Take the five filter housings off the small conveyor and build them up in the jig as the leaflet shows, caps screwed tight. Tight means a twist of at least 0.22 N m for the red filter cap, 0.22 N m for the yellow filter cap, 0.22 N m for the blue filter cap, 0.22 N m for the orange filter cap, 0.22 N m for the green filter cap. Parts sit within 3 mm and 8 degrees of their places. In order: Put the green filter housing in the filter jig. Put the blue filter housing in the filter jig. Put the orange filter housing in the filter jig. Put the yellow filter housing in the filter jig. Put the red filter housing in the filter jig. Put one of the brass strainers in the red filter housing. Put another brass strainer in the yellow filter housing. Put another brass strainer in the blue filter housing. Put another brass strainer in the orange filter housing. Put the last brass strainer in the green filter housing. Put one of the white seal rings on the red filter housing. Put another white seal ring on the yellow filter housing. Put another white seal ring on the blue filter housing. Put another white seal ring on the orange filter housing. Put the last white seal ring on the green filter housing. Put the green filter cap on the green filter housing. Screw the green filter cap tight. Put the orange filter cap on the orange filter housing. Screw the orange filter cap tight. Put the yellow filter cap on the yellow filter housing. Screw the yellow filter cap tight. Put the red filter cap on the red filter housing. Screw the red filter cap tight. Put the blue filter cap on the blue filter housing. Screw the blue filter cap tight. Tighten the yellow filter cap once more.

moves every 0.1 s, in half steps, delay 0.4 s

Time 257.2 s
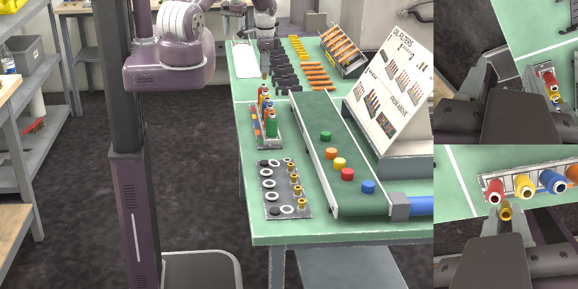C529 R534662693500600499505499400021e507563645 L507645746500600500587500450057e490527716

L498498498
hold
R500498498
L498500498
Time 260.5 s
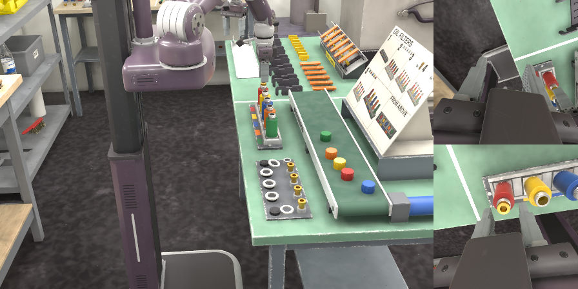C529 R534669691500600501506501400040e508564644 L507646747500600500587500450057e490527716

R512506368498490500500
R512508368498492502500
R510506368e542476445 Le500502500
R510506368
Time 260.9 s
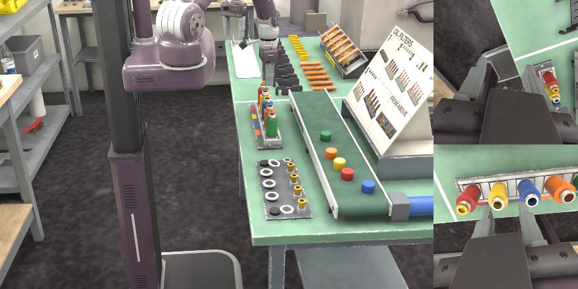C529 R537667664500600501515501401040e513552633 L507646746500600500587500450057e490527716

R512508368
R512510368498504500500
R512516370498506500500
R511526372498508500500
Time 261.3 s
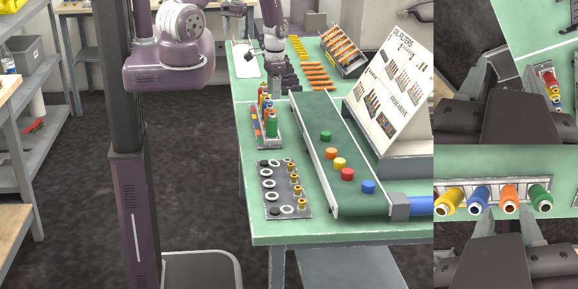C529 R540669640500600501519501402040e521547621 L507646746500600500587500450057e490528716

R511536376498510500500
R508542378498510500500
R508546380500510500500
R510544384500510500500
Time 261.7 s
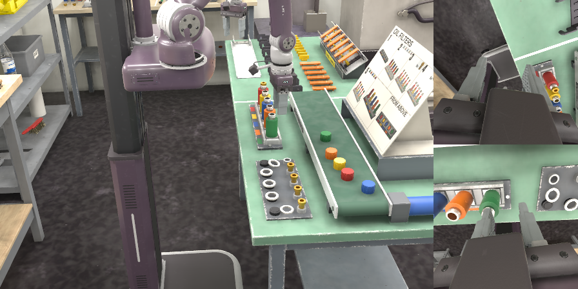C529 R543672614500600501516501401040e530547604 L507646746500600500587500450057e490528716

R511536403500510498500
R510528425500508498500
R508514459
hold
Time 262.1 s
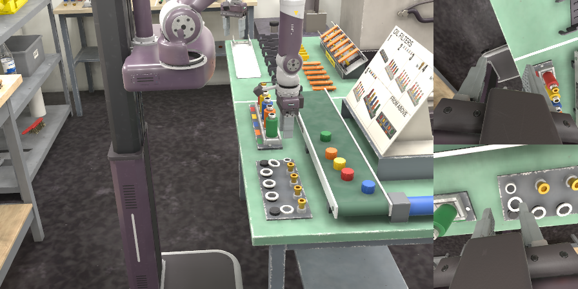C529 R545682585499600500508500400040e539556584 L507646746500600500587500450057e490528716

R502498498
hold
R500504498
R498522498
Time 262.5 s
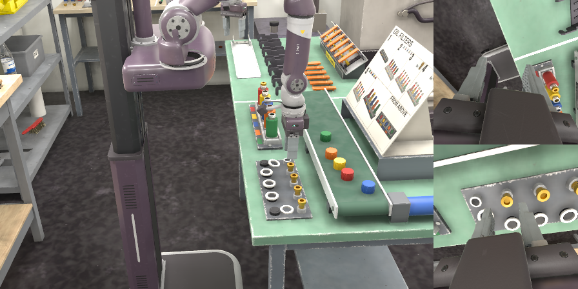C529 R546686575500600501504501400040e540560575 L507645746500600500587500450057e490528717

R496540497
R496542497
R498534498
R498520498
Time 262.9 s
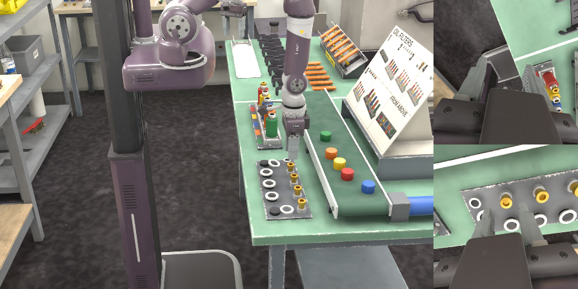C529 R547687575500600500504500400040e540562575 L507646746500600500587500450057e490528717

hold
hold
hold
R498498500500500500460
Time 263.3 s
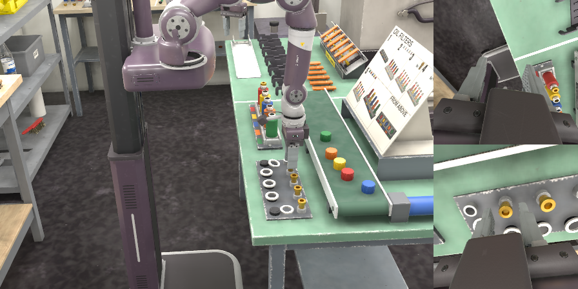C529 R546695575500600500504500400040e542569575 L507646746500600500587500450057e490528716

hold
hold
hold
R498496498
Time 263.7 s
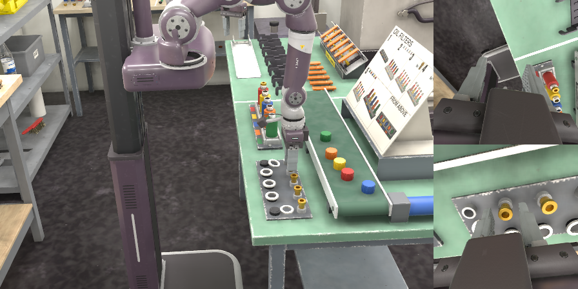C529 R546696575500600500504500400021e542569575 L507646746500600500587500450057e490528716

R498480498
R500462498
R498444500
R498432500e469438504 Le500500502
R498436498
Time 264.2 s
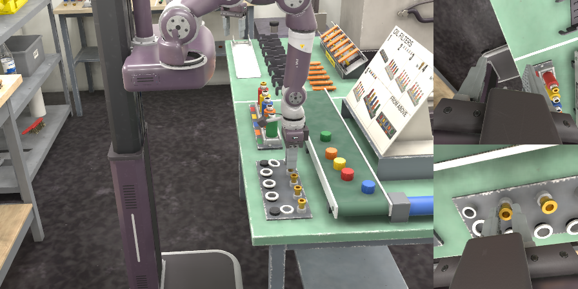C529 R546694575500600500504500400021e541567575 L507646746500600500587500450057e490528717

R496450497
R498474498
R500492498
hold
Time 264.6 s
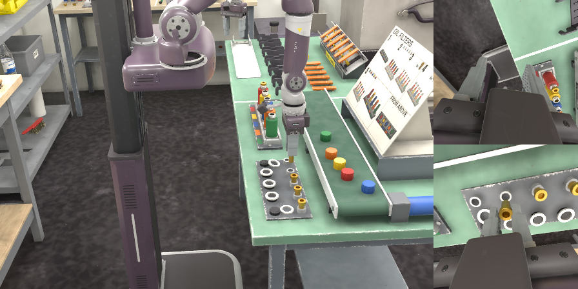C529 R546680575501600500504500400021e536555575 L507646746500600500587500450057e490528717

hold
R495488525500498500500
R490478555500496500500
R487468583500494500500
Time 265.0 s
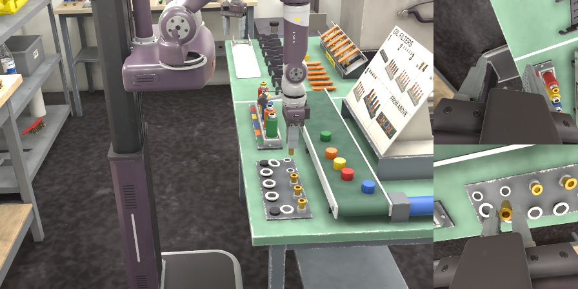C529 R546678575500600500504500400021e535552575 L507646746500600500587500450057e490528717

R486462603500492500500
R485458613500490500500
R486458615500492500500
R486464617500492500500
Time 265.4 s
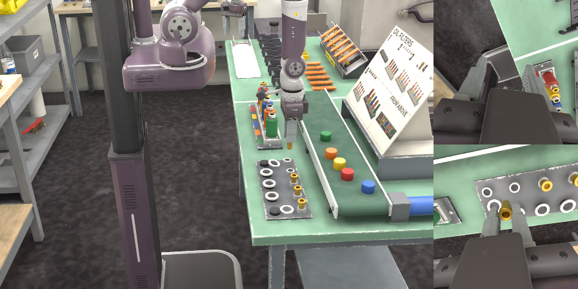C529 R545674588500600500507500400021e534548584 L507645746500600500587500450057e490528717

R484472619502494502500
R484480621502496500500
R483488623
R483492623
